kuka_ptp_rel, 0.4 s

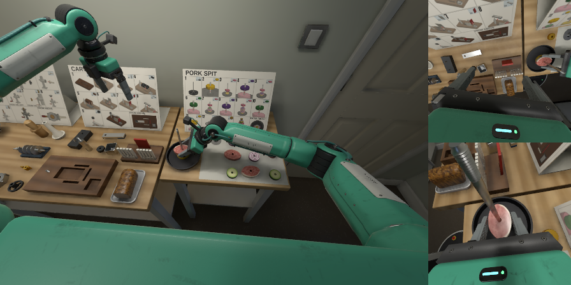R joints 59 14 -80 92 -105 49 -21, 524 177 57, -1 71 -70, 100 1 0, 51. L joints 91 60 -77 94 91 -104 15, 600 403 282, 0 0 -100, -33 -94 0, 110. Torso joints 698. Base. Head 5 52. Camera 131 8 622, 62 5 -79, 8 -100 0

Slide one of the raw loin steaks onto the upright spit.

R: PTP_REL {A1 -0.45, A2 -0.09, A3 -0.22, A4 -0.45, A5 -0.16, A6 -0.41, A7 -0.44}
R: GRIP(45.7)
